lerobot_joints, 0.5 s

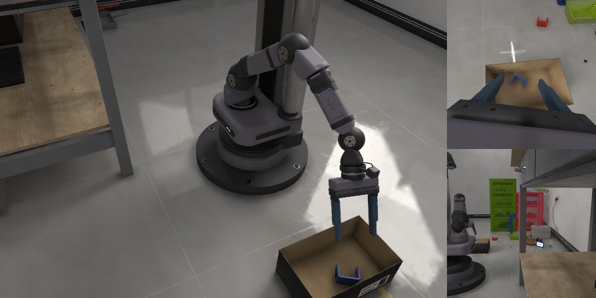R joints -100 43 87 -36 24 55, 14 620 200, 15 53 -84, 96 -27 0, 95. Torso joints 86. Camera 635 1026 1073, -33 -68 -66, -90 44 0
{"j1.pos": -100.3, "j2.pos": 42.8, "j3.pos": 86.7, "j4.pos": -35.7, "j5.pos": 24.2, "j6.pos": 55.4, "grip.pos": 74, "t1.pos": 85.5}

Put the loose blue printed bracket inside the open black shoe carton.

{"j1.pos": -100.4, "j2.pos": 42.0, "j3.pos": 86.9, "j4.pos": -35.0, "j5.pos": 24.8, "j6.pos": 54.7, "grip.pos": 74, "t1.pos": 85.5}
